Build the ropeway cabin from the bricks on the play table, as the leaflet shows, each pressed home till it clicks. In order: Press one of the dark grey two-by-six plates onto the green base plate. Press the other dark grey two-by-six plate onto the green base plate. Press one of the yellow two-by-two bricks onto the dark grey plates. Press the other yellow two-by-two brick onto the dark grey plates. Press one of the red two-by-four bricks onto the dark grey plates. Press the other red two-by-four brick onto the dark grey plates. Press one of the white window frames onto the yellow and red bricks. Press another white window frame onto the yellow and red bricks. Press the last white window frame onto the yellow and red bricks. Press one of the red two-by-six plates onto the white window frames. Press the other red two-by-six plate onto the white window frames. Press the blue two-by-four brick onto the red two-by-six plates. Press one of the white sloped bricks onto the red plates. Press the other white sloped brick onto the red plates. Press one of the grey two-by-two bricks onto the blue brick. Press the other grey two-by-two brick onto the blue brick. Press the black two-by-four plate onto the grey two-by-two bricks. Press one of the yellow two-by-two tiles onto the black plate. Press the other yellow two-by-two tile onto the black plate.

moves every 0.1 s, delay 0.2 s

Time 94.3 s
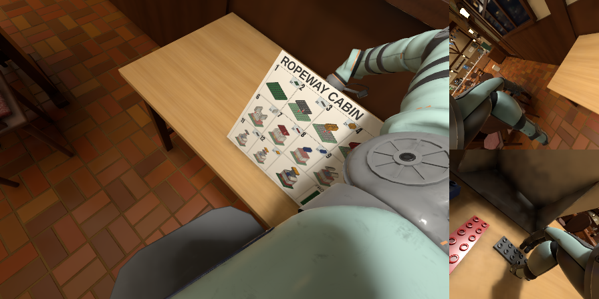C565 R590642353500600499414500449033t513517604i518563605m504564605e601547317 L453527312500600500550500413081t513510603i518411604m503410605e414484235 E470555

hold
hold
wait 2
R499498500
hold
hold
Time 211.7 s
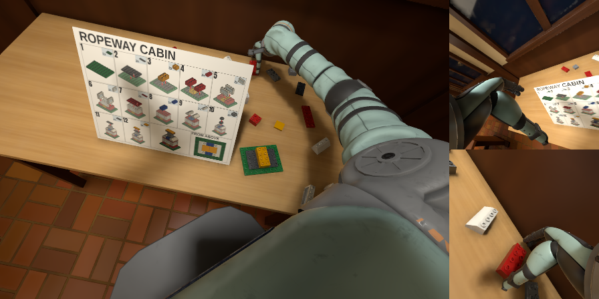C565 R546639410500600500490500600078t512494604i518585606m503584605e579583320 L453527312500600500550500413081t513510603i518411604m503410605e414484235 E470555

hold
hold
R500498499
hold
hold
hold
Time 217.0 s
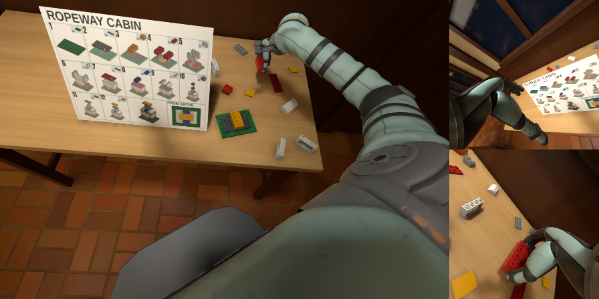C564 R547624396500600500490500600059t513504604i518575606m504575605e595579316 L453527313500600500550500414081t513510603i518411604m503410605e413485239 E470555

hold
hold
hold
hold
hold
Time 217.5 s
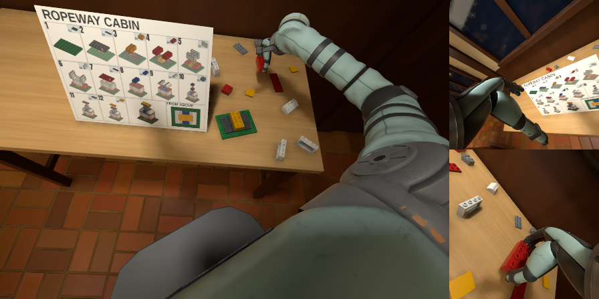C565 R547624394500600500490500600059t513504604i518575606m504575605e596578313 L453527312500600500550500413081t513510603i518411604m503410605e414484235 E470555

hold
hold
R498498491500499500500
R496498482500498500500
R493500471500497500500
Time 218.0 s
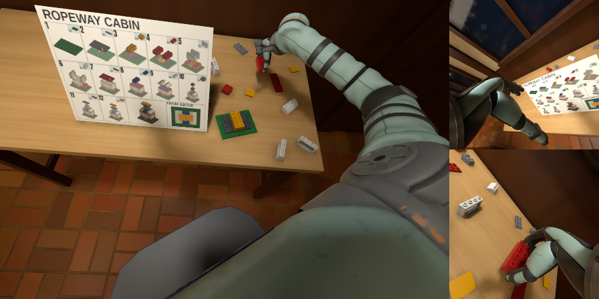C565 R547625394500600500490500600059t513504604i518575606m504575605e596578312 L453527312500600500550500413081t513510603i518411604m503410605e414484235 E470555

R491501461500496500500
R489501455500495500500
R488501453499494500500
R488502452499494500500
R488503452499495501500
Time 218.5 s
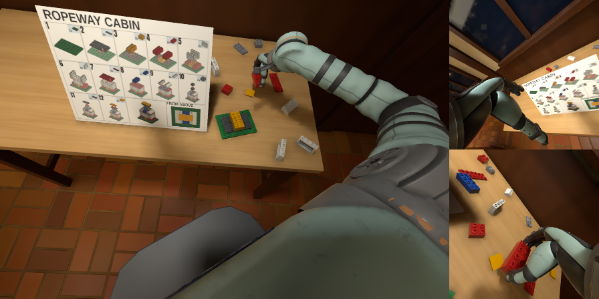C564 R543626375500600500483500599059t513504604i518575605m504575605e604578306 L453527312500600500550500413081t513510603i518411604m503410605e414484235 E470555

R489503452499495501500t499517499i499489500
R490503455499495500500
R492506464499496500500
R494510474499497500500
R496513484
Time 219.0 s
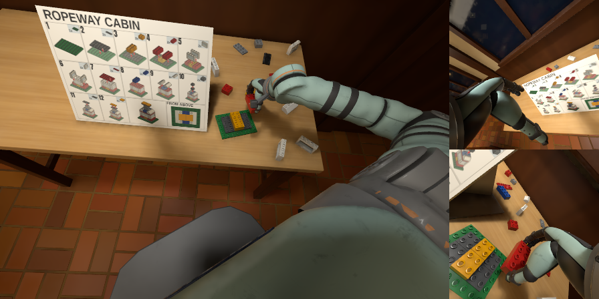C564 R537628351500600500473500596059t512504604i517575605m504575605e611578298 L453527312500600500550500413081t513510603i518411604m503410605e414484236 E470555

R497513491
R498510495
R499507497
R500503498t502517499
hold
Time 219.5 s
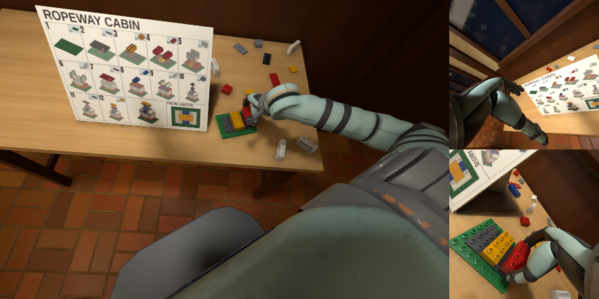C564 R535635345500600499472501596059t512504604i517575605m504575605e611583294 L453527312500600500550500413081t513510603i518411604m503410605e414484236 E470555

hold
R498499498
R497500498501500500500
R496500498
R496500498
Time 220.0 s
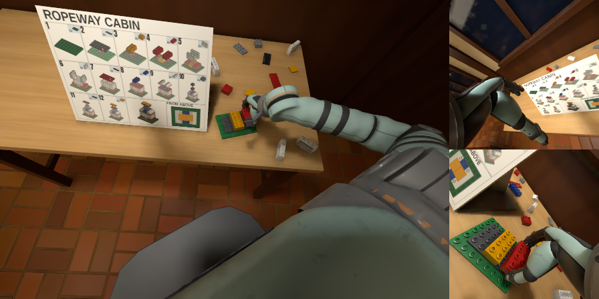C564 R535636344500600499472501596059t513504604i517575605m504575605e610584293 L453527312500600500550500413081t513510603i518411604m503410605e414484236 E470555

R497500498500500501500
R498500498
hold
R499499499
hold
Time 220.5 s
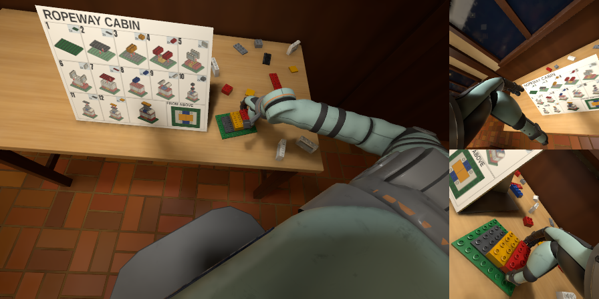C564 R533637344499600499472500596059t513504604i517575605m504575605e609586293 L453527312500600500550500413081t513510603i518411604m503410605e414484236 E470555

hold
R499498499501500500500
hold
R500498500
R500499500500500499500t500517499i500489500
hold
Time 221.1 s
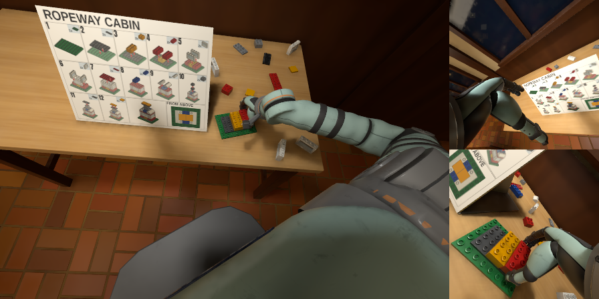C564 R533637344499600500472499596059t513504604i517575605m504575605e609587293 L453527312500600500550500413081t513510603i518411604m503410605e414484236 E470555

hold
hold
Rt500527497i500483499m500489499
Rt501536493i500477497m500486498
R499499499t502537493i499476497
R499500499t503537492i499476497m500485498
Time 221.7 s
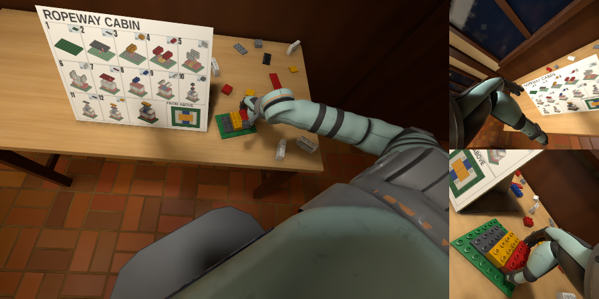C564 R533638344499600500472500596058t512504604i518575605m504575605e609587293 L453527312500600500550500413081t513510603i518411604m503410605e414484236 E470555

R500500499
R500501499
R500502499
R500503499
R500504499
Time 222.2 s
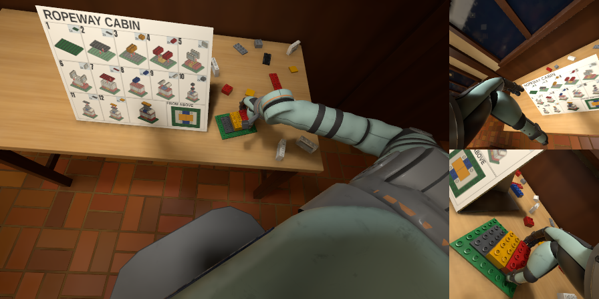C564 R533638345499600500472500596057t512504604i518574605m504574605e608587293 L453527312500600500550500413081t513510603i518411604m503410605e414484236 E470555

R500505499
R500505499
R500506499
R500508499
R500508499
R500508499
